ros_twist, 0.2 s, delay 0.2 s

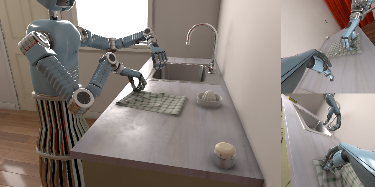R 425 127 30, 1 1 -100, 81 59 1, 0, tips 15 78 127, 25 91 128, 6 91 128, -11 90 122, -27 93 106. L 506 320 114, 0 0 -100, -54 84 0, 34, tips 16 -64 127, 25 -114 127, 6 -114 128, -11 -115 122, -28 -118 106. Camera 709 -1012 466, -21 91 -37, 98 22 0

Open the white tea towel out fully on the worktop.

right_twist: {linear: {x: 0.001, y: -0.001, z: 0.038}, angular: {x: 0.00, y: 0.00, z: 0.00}}
right_gripper: {position: 0.000}
right_thumb: {thumb_x: 0.000, thumb_y: 0.000, thumb_z: 0.000}
right_index: {index_x: 0.000, index_y: 0.000, index_z: 0.000}
right_middle: {middle_x: 0.000, middle_y: 0.000, middle_z: 0.000}
right_ring: {ring_x: 0.000, ring_y: 0.000, ring_z: 0.000}
right_little: {little_x: 0.000, little_y: 0.000, little_z: 0.000}
left_twist: {linear: {x: 0.000, y: 0.000, z: 0.000}, angular: {x: 0.00, y: 0.00, z: 0.00}}
left_gripper: {position: 0.034}
left_thumb: {thumb_x: 0.000, thumb_y: 0.000, thumb_z: 0.000}
left_index: {index_x: 0.000, index_y: 0.000, index_z: 0.000}
left_middle: {middle_x: 0.000, middle_y: 0.000, middle_z: 0.000}
left_ring: {ring_x: 0.000, ring_y: 0.000, ring_z: 0.000}
left_little: {little_x: 0.000, little_y: 0.000, little_z: 0.000}
